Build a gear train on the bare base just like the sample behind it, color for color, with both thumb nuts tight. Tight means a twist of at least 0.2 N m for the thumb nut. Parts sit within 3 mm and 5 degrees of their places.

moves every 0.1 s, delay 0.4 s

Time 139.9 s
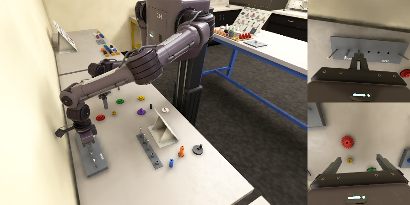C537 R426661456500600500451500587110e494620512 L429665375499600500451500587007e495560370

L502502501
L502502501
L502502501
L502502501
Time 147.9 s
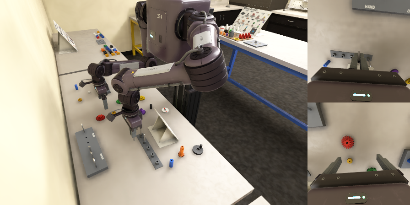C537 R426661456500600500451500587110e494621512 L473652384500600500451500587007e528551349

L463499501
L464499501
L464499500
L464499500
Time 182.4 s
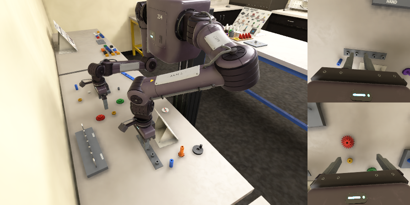C537 R426661456500600500451500587110e494621512 L496654369499600500451499587034e558550348

L537513490
L524521494500500499504
L511527497
L503526499500500500497
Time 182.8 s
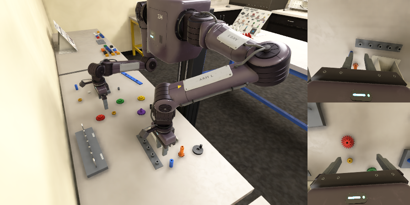C537 R426661456500600500451500587110e494621512 L514656363499600500451499587035e578549354

L500521501
L501516502
L501511502
L501505502
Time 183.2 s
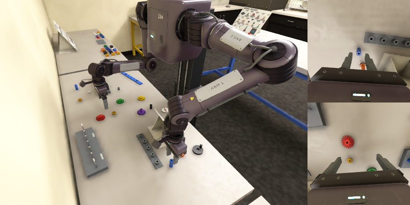C537 R426661456500600500451500587110e494621512 L521667361500600501451499587039e578550354

L500501501
hold
hold
hold
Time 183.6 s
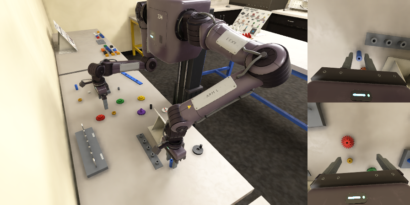C537 R426661456500600500451500587110e494621512 L521673361500600501451499587036e575551353

hold
hold
L499499502
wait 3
L500499502499500500464
hold
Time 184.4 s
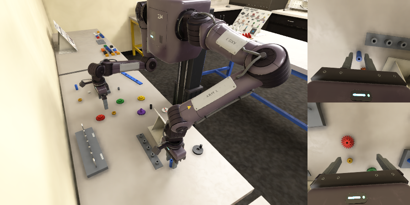C537 R426661456500600500451500587110e494621512 L521673361499600501451499587036e575552353

L500499501500500500500
hold
hold
hold
hold
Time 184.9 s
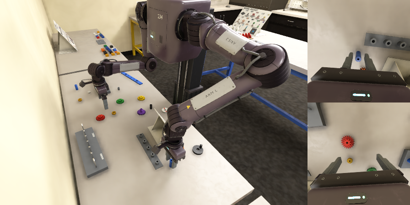C537 R426661456500600500451500587110e494621512 L520673362499600500451500587035e575552353

hold
L501494502
L501489502
L501485501
L500481501
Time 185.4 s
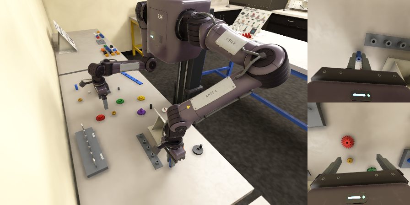C537 R426661456500600500451500587110e494621512 L520673361500600500451500587017e575552353

L500476501
L497472501
L488470502
L478472502
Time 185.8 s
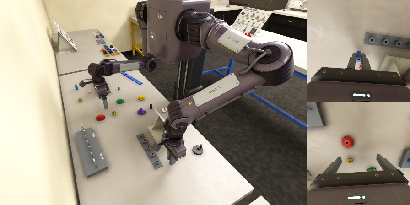C537 R426661456500600500451500587110e494621512 L521667362499600500451500587017e579550354

L468480501
L461489501
L460493502e459500485
L460493502
